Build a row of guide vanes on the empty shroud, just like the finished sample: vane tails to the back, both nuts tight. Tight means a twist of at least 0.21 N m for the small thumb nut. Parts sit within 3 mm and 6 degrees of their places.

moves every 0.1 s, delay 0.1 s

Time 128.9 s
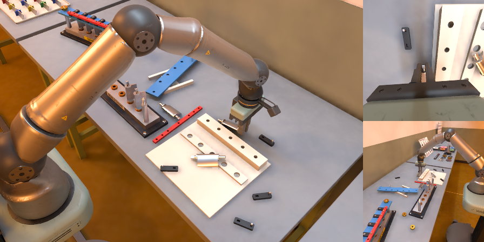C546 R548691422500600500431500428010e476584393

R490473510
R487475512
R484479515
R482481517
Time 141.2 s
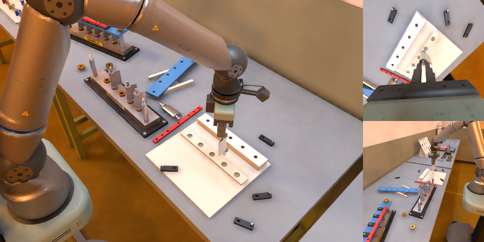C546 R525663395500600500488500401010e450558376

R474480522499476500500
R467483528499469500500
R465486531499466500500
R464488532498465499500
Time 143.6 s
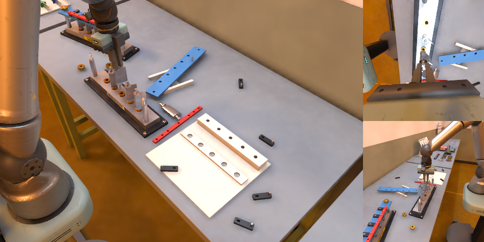C546 R448660463508599493560501580009e429554391

R500503499
hold
hold
hold
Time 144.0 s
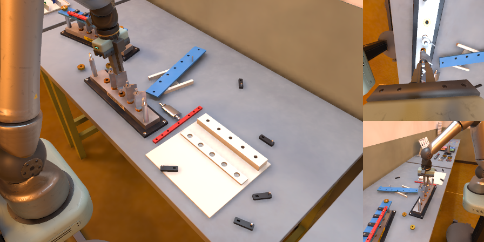C546 R448663463508599493560500580009e429555393

R501500500501500499500
R501502500
R500503499
R500504500
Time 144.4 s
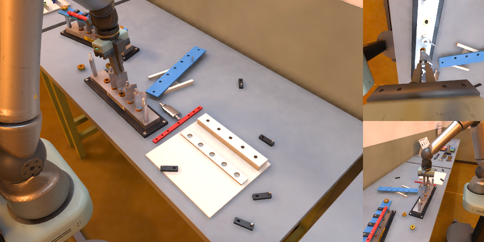C546 R448664463509599494560499580009e429555392

R500504500
R500504500
hold
hold
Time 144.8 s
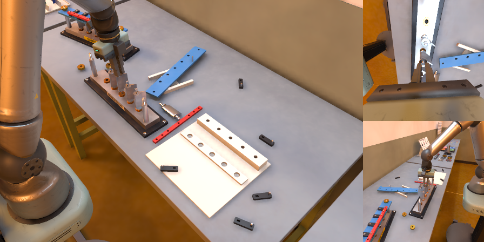C546 R448665463509599494560499580009e430555393

hold
R501504500
R502508500
R502510500
R502509500500500500515
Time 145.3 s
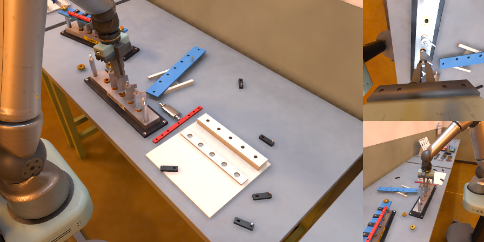C546 R448667463509599494560499580009e431556394

R501505500500500499513
hold
hold
hold
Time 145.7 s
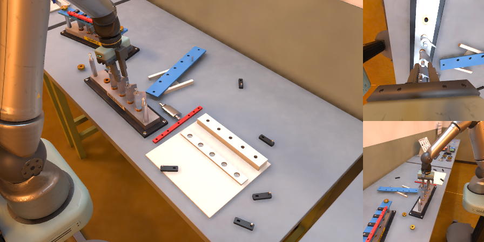C546 R449670463510599494560499580022e431556396

hold
hold
R500493500
R501485500
R504478498
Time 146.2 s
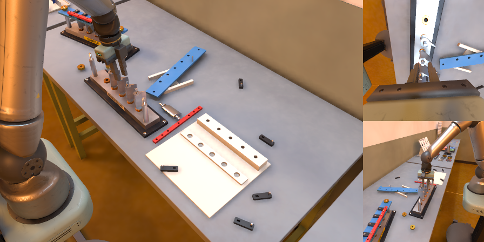C546 R449666463510599494560499580022e430555394

R509478495500501500503
R523489489499503500500
R537501483498505500495
R543509480498505499500
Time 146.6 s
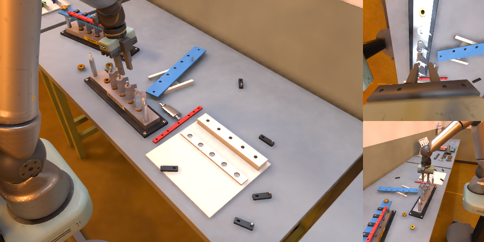C546 R456661460510599493563499578022e430554390

R543512480499505498500
R543513480499505499500
R544513480499505499500
R543513479498505498500
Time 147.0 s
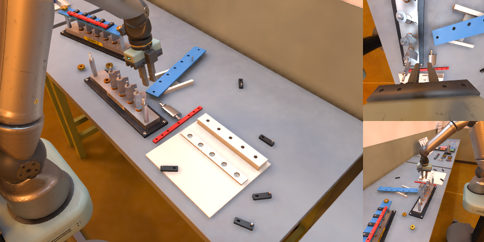C546 R476666451510599490569500573020e436556390

R541516480498505498500
R535524484499504499500
R526530488499503499500
R514527494500502499500
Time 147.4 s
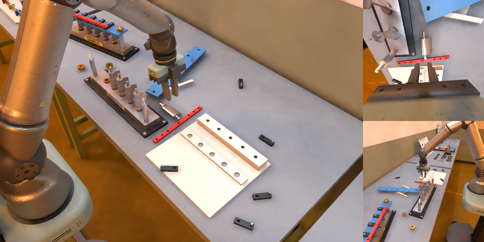C546 R493675442511599487574500568020e445560391

R504520498
R500511499
hold
hold
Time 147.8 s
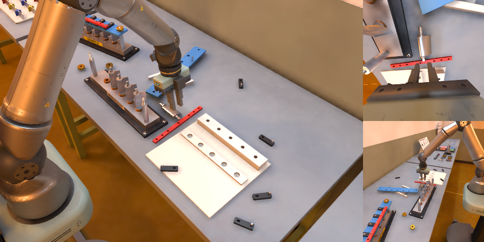C546 R495683441511599487574500567020e450563395

hold
hold
R501506499
R502513498500501500500
R503518498
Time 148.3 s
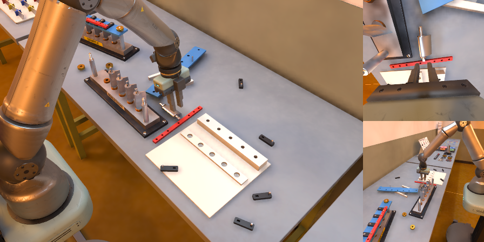C546 R495685441512599487575500567020e450564395

R503519497
R502516497
R501512498
R501508499
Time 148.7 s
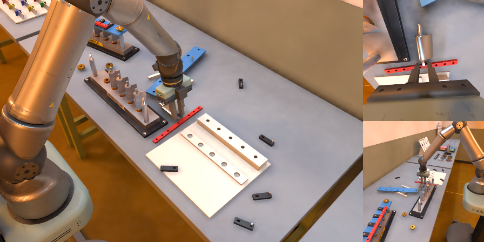C546 R496692440511599487575500566020e454567398

R501507499
hold
R500501500
R500500500500501500480
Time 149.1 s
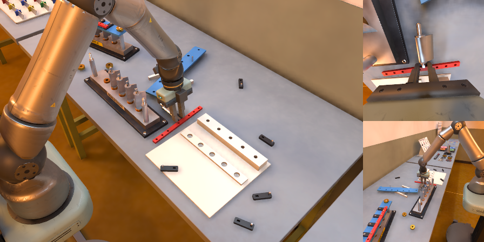C546 R497695440511599487575500566020e455568399

hold
hold
hold
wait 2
R499491501500500500509
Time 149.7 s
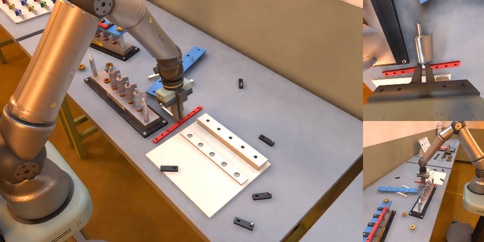C546 R497695440511599487576500565009e455568399

R498481502
R496475504
R494473508
R491473511
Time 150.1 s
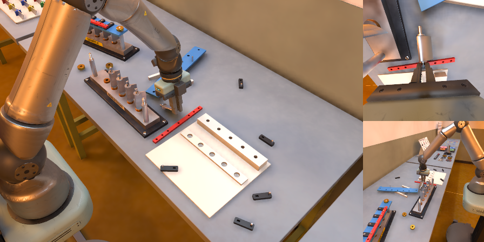C546 R495686441511599487576500565010e452565396

R488475513
R486479516
R484482519
R483484520
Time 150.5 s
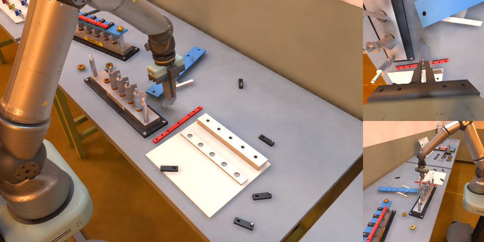C546 R490676448511598487576500566010e446562395

R484485518
R490483512
R496482504
R499488500
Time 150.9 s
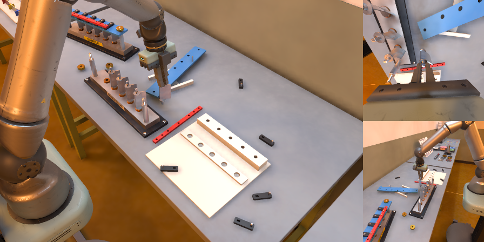C546 R484668454511598487576500566010e443560396

hold
hold
R499491501500499500490
R495481503
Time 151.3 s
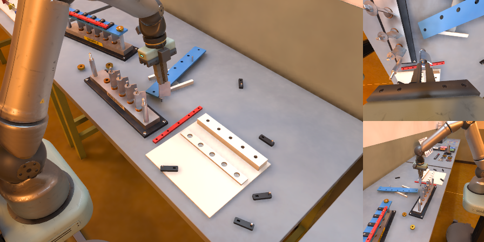C546 R484666454511599487575500566010e442559394

R482475509500498500500
R469473517500497500500
R461474521500496500500
R458476522500495500500
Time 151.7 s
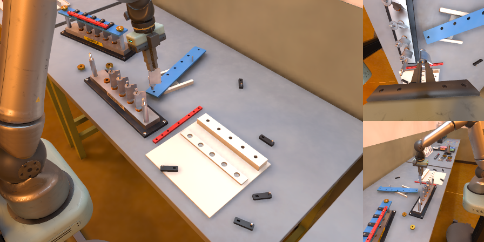C546 R474655460512599488573500568009e436557392

R458477523500495500500
R458476523500495500500
R458477523500496500500
R457478523500496499500
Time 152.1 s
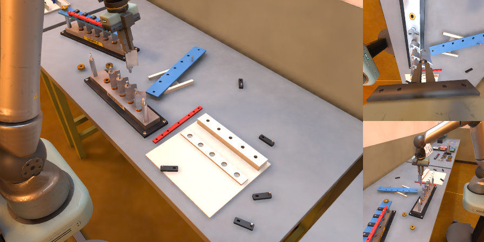C546 R455644470513598489567500574009e429555393

R457481523500495500500
R458488522500495500500
R466510518500496500500
R476532514500497500500
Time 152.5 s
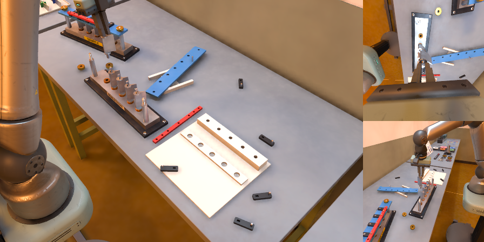C546 R436638480515598490562499578009e425556398

R488545508
R496548502
R500539499
R500526500
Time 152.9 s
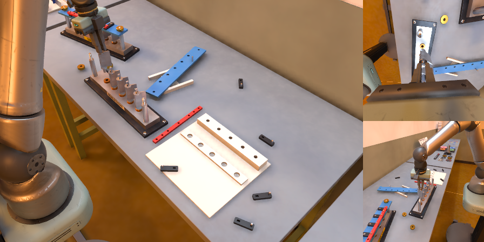C546 R432658482515598489561499580009e426560406

R500513500
hold
hold
hold
hold
